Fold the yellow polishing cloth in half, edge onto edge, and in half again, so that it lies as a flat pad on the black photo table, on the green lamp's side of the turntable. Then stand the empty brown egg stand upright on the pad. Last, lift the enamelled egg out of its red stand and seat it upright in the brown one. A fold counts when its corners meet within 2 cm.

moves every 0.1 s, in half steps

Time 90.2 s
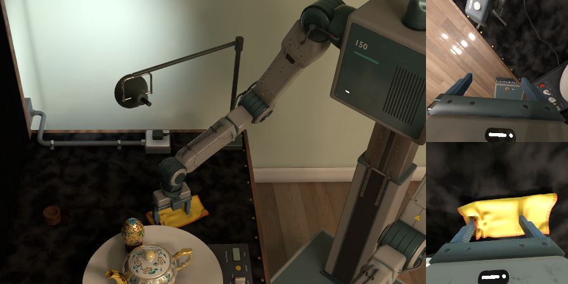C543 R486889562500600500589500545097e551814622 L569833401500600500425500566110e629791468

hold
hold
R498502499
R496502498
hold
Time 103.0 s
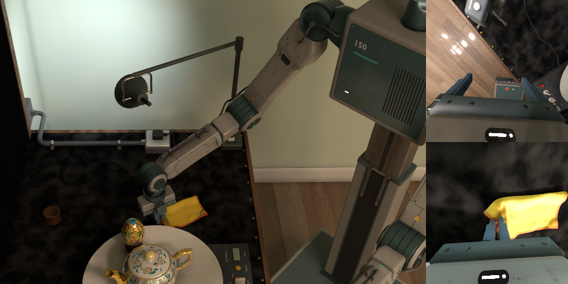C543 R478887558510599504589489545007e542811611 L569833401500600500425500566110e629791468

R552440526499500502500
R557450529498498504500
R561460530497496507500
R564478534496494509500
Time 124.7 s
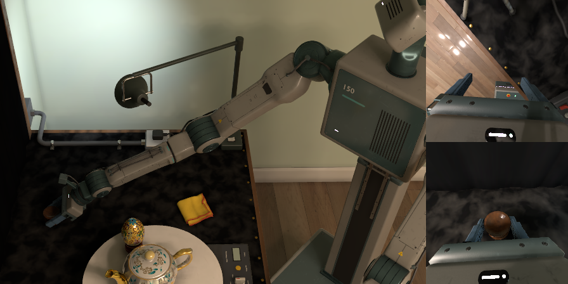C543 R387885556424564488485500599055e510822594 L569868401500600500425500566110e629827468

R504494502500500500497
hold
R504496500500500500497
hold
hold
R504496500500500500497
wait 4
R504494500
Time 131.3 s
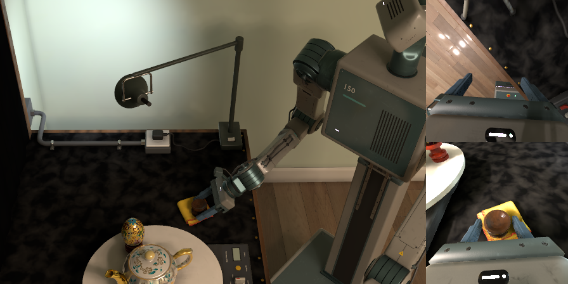C543 R506884568424564488485500599068e602847647 L569868401500600500425500566110e629826468

R535452505
R538432498499502497500
R525426485498506495506
R489430462494510489500
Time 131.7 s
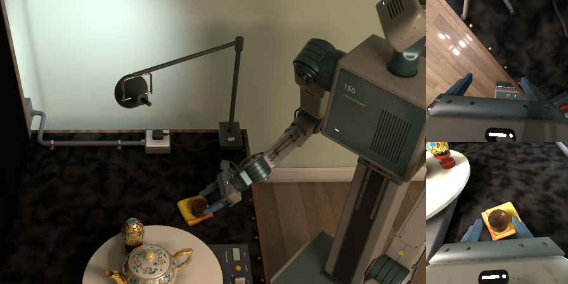C543 R511875568425565489486501599068e606846646 L569868401500600500425500566110e629826468

R452438441492514483509
R430444428490516478500
R422448425491518476512
R422446425491518476500
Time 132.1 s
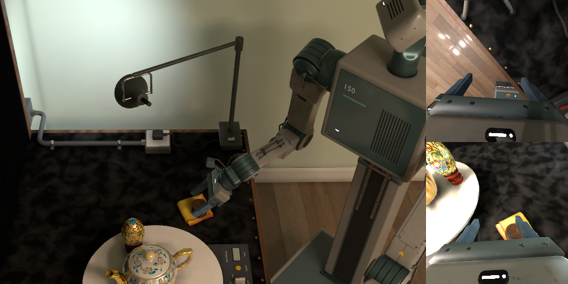C543 R501865556432573492496507600081e588854631 L569868401500600500425500566110e628826468

R424444425490518478504
R427444425490518478500
R427446425490518478504
R425446424491518476500
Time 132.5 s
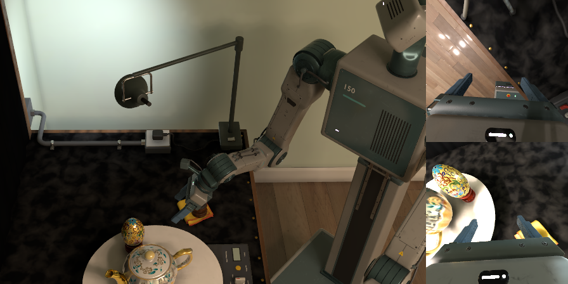C543 R489857545441580495507512599089e565855611 L569868401500600500425500566110e629826468

R425444424491518476504
R425444424490518478500
R425444424492518479504
R425444424490518478500
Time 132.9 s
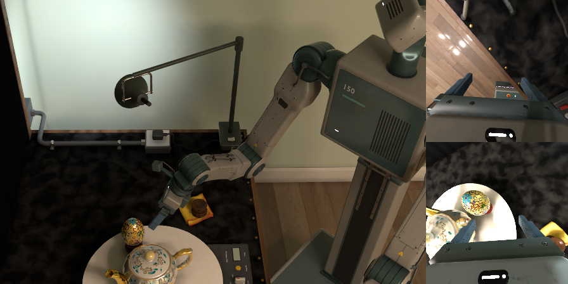C543 R474847529454588496521515597097e545848592 L569868401500600500425500566110e629827468

R430446426491516481500
R453460450493512486500
hold
hold
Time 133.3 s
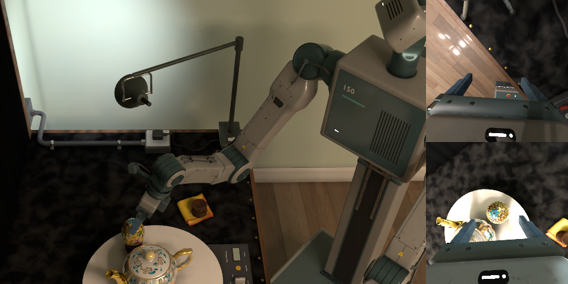C543 R464840519462593496531516594097e534839579 L569868400500600500425500566110e629827468

hold
hold
hold
R495522497500500500497
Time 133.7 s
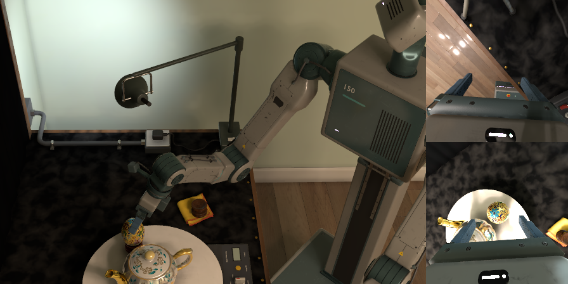C543 R464840519462592496530516594097e534839579 L569868401500600500425500566110e629827468

R488546497
R485560500
R482556501
R482550501499500502497
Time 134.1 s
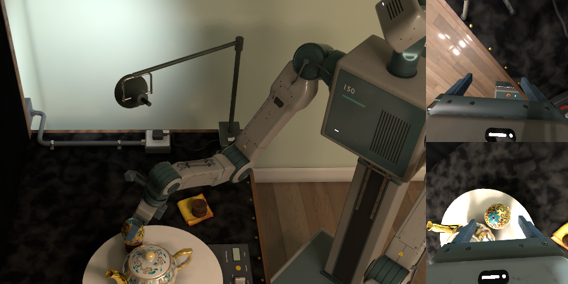C543 R462849519463593496531516594094e535841581 L569868401500600500425500566110e629827468

R481548498
R483548499499500502497
R483544499
R489530499500500500497
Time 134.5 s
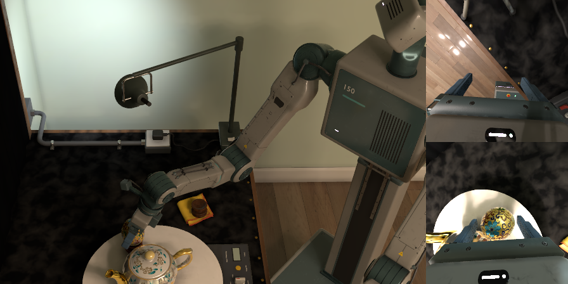C543 R458858518462592496531517594089e536842583 L569868401500600500425500566110e629827468

hold
hold
R502496501500498500497
hold
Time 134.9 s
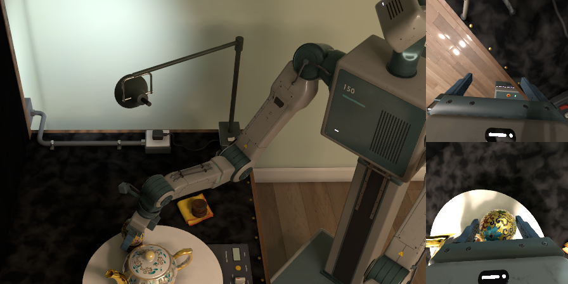C543 R457860518462593496531516594083e536842583 L569868401500600500425500566110e629827468

R501496503500500500497
hold
R502496501500500500497
hold
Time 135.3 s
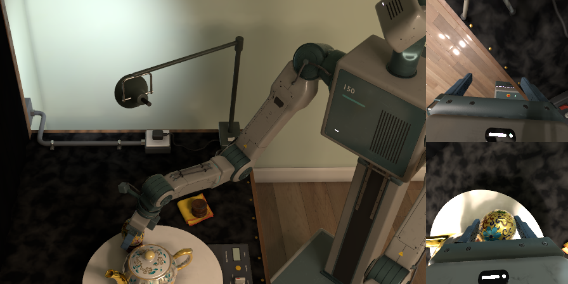C543 R457860519462593496530516594077e536841583 L569868401500600500425500566110e629827468

R502496501499500502497
hold
R502498501500500500497
hold
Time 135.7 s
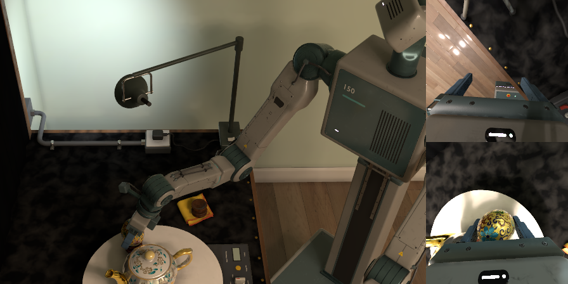C543 R457860519462592496530517594071e536842583 L569868401500600500425500566110e629827468

R503496499500500500497
hold
R502498501500500500497
hold
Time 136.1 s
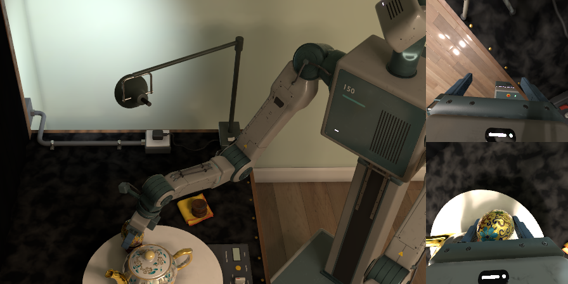C543 R457860518462592496530516594068e536842583 L569868401500600500425500566110e629827468

hold
hold
R502474501
R505454503
